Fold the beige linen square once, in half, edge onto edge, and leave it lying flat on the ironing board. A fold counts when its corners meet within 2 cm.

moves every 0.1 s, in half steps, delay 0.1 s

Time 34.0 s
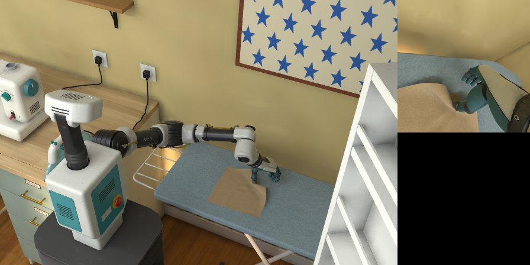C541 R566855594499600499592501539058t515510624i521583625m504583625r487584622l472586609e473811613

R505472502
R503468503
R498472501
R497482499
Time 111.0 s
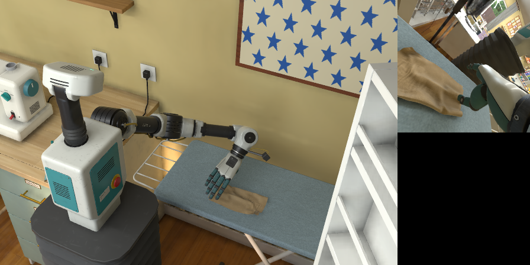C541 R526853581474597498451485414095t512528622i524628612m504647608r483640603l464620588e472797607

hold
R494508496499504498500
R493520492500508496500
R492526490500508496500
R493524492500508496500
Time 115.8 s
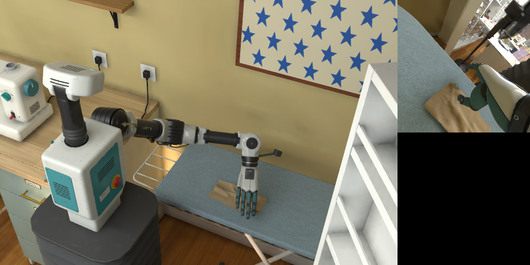C541 R553852562507600500492500400095t512528622i524628612m504647608r483640603l464620588e472801603

R502498495500494496500
hold
hold
hold
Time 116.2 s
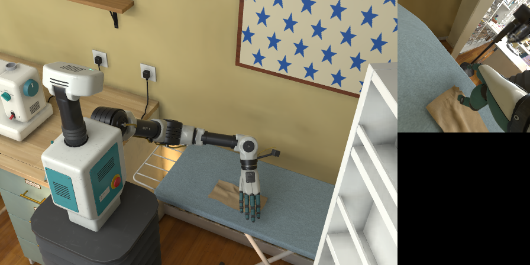C541 R555852561510600500497501400095t512528622i524628612m504647608r483640603l464620588e472801603

Rt505480502i498495504
Rt505474502i498487507
Ri499487507
Ri501486507
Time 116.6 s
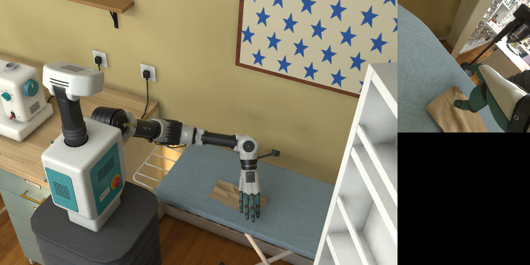C541 R555852561510599500496501400096t517505624i522617619m504647608r483640603l464620588e471801603

Rt500496500i504485505
Rt501499500i503485505
Ri501485504
Ri499485503
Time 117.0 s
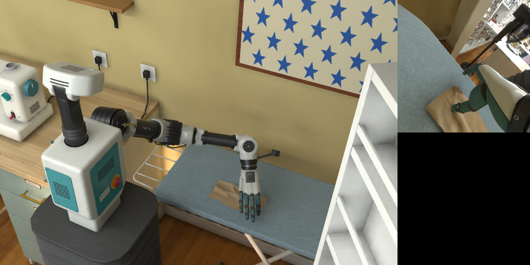C541 R555852561510599500496501400096t518501624i526599625m504647608r483640603l464620588e471801603

Ri498485502
Ri498485501
Rt500498500i499485500
Rt500496500i499486499
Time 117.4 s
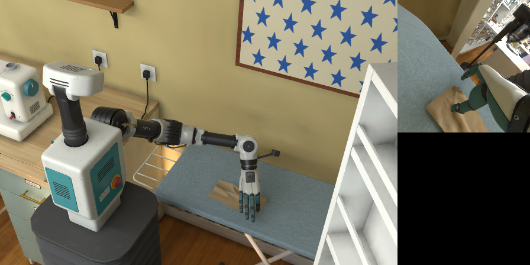C541 R555852561510599500496501400096t518501624i523580627m504647608r483640603l464620588e471801603

Rt499494500i499487499
R496502500t496494499i499489499
R492512501499500503500t493495499i499490499
R490518502497502503500t493497499i499490498
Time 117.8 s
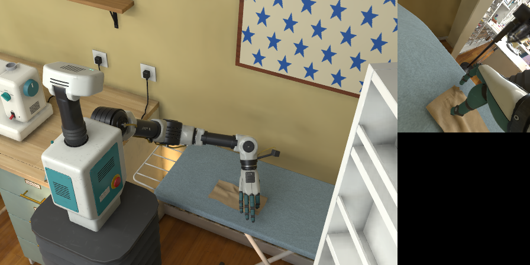C541 R554854561509600500496500400096t515494624i522565626m504647608r483640603l464620588e471802603

R492518501i499490498
R494512502i499490498
R496504501500500500500i499490498
Ri499492497
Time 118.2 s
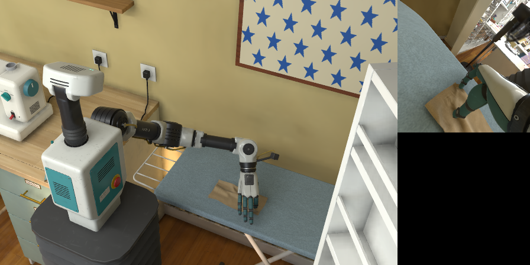C541 R553857562508600499495499400092t510493623i521553623m504647608r483640603l464620588e471803602

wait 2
Ri500499500
hold
R497494497
hold
R497496499
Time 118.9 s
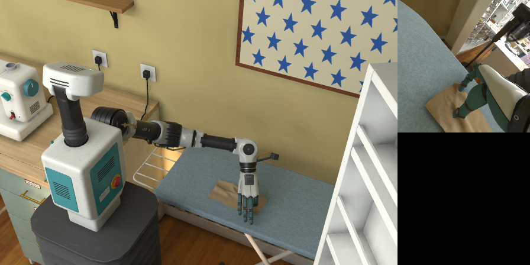C541 R553857561508600499495499400089t510493623i520547621m504647608r483640603l464620588e471803602

hold
R497496499
hold
R497500499498500501500
R498508501
R496514501497500499500
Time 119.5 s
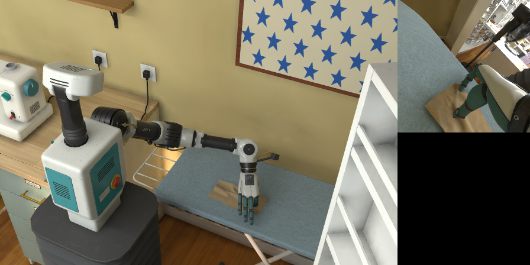C541 R554858562508600498495498400089t510493623i520547621m504647608r483640603l464620588e471803601

R496516501497500499500
R496514500
R497510499
R497506499
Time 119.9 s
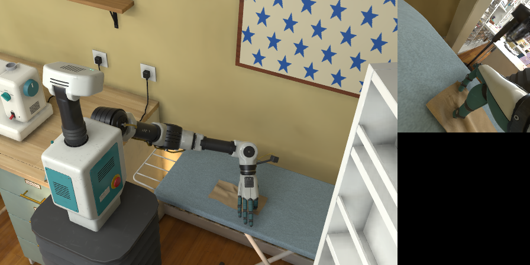C541 R554862562508600496495497400089t510493623i520547621m504647608r483640603l464620588e471805599

R497504499
R497504499
hold
hold
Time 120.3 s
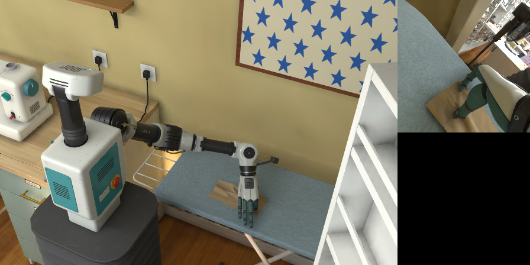C541 R554862561508600497495497400090t509492623i520547621m504647608r483640603l464620588e472805599

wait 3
R494502500498500501500
R494502502496500501500
hold
hold
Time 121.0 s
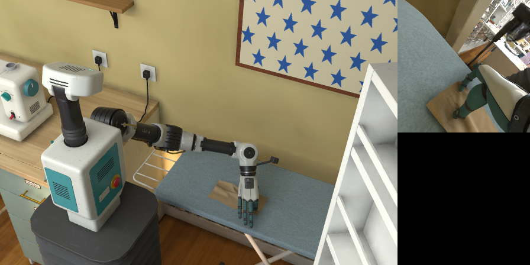C541 R554862562508600496495497400090t509492623i520547621m504647608r483640603l464620588e472805599

R496504500
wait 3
Ri500509502
Ri500508502
Ri499513504
Ri500514504
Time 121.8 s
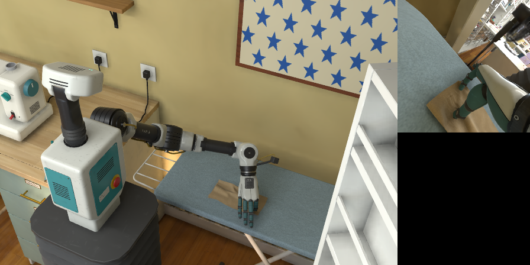C541 R554862562508600496495497400094t509492623i520554623m504647608r483640603l464620588e472805599

Ri500514503
Ri500512502
Ri500512501
Ri500512501
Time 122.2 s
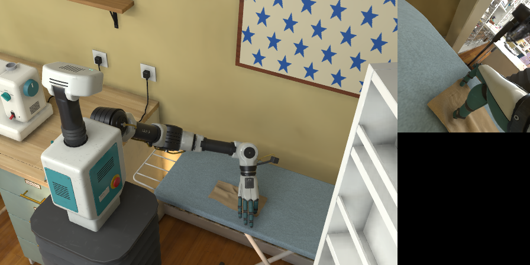C541 R554862562508600496495496400096t509493623i520567626m504647608r483640603l464620588e472805599

Ri500512500
Ri501512500
Ri501512500
Ri501512499
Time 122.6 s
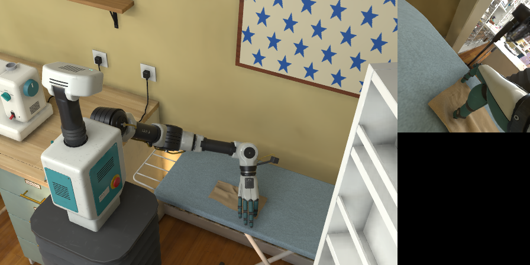C541 R554862562508600496495497400096t509492623i520581627m504647608r483640603l464620588e472805599

Ri500510499
hold
Rt501501500
hold
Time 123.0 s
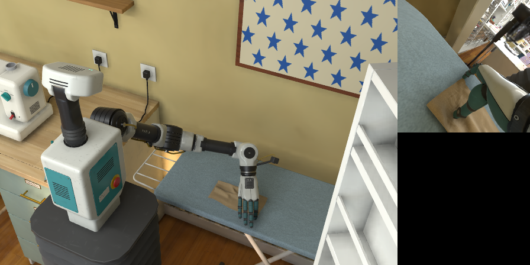C541 R554862561508600496495497400096t508493623i521593626m504647608r483640603l464620588e472805599

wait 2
R494502502496500500500t503501501
R494498502491500499500
R495496504489500500500
R497496503487500501500t501501500
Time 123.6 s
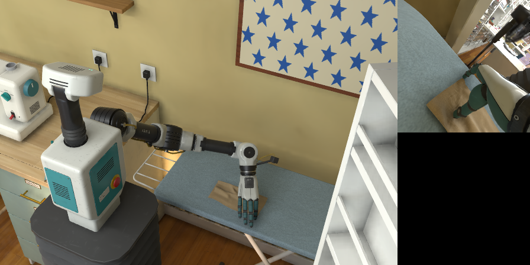C541 R554862562508599493495494400096t509493623i521593626m504647608r483640603l464620588e471805599

R498498507
R501500508
R502500512t502500500
R505500513t503499500
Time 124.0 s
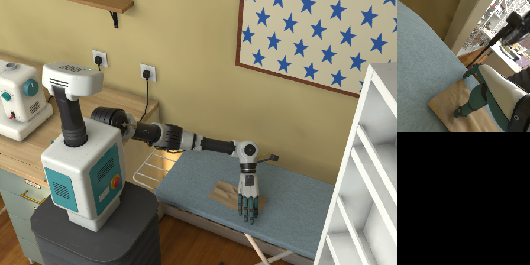C541 R554861563508599489496489401096t508495623i521593626m504647608r483640603l464620588e472804599

R505500513
R502500510t503498500
R498498507
hold
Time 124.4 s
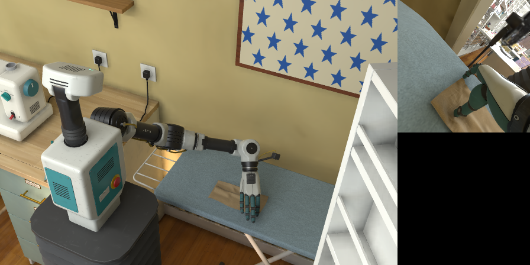C541 R556861565508599489496489401096t509495623i521593626m504647608r483640603l464620588e473803599

hold
Rt501499500
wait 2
R496480500501504502500t500499500
R496460500503508503500
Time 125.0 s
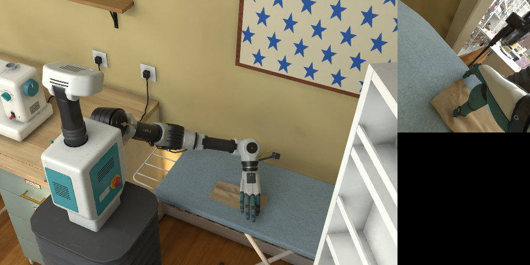C541 R556861565507599489495489401096t510495624i521593626m504647608r483640603l464620588e474803599

R500436496503510503500
R504422488503512503500
R507416478503512503500
R509418473505510502500
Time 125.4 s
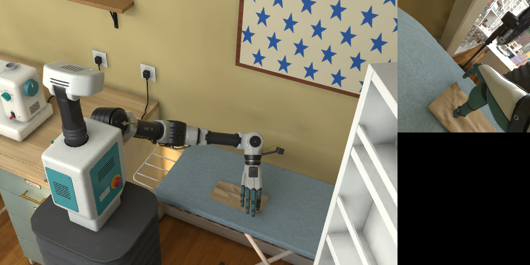C541 R557848564504599491488492401096t510494623i521593626m504647608r483640603l464620588e478799599

R509428473505508502500
R506438476504508500500
R504454481504508500500
R503464486504508500500
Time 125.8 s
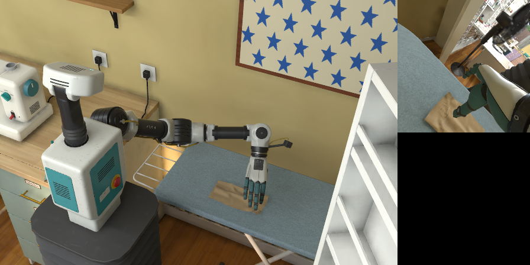C541 R559835559503600494482495402096t510494623i521593626m504647608r483640603l464620588e483795597

R501480491503504501500
R497490497
R496496500
hold
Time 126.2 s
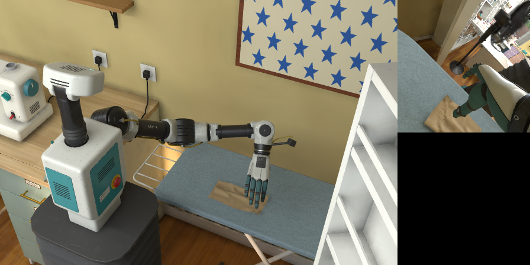C541 R559832558502600496479496402096t510494623i521593626m504647608r483640603l464620588e484795595

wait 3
Rt503495500i500509500m500476514r503476515l504492509
Rt503494499i500513498m500466516r504468518l508485513
Rt504495499m500468513l508485513
Rt503497500m500482505r502486505l504492506
